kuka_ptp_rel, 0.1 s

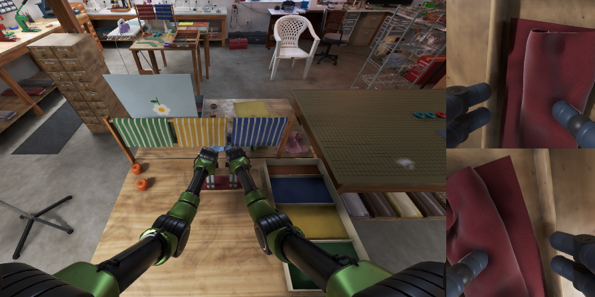R joints -18 28 64 -10 -69 -156, 623 -56 45, -25 2 -97, -96 8 25, 53, tips 0 -37 146, 12 33 146, -12 33 146. L joints -17 27 66 -9 -69 -159, 618 64 44, -25 -1 -97, 97 5 -25, 52, tips 0 36 146, 12 -33 147, -12 -33 146. Torso joints 677. Base. Head 0 48. Camera 114 0 881, 67 0 -74, 0 -100 0

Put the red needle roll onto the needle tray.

R: PTP_REL {A1 -0.05, A2 -0.25, A3 0.45, A4 -0.01, A5 -0.22, A6 0.02}
R: GRIP(51.9)
L: GRIP(50.8)
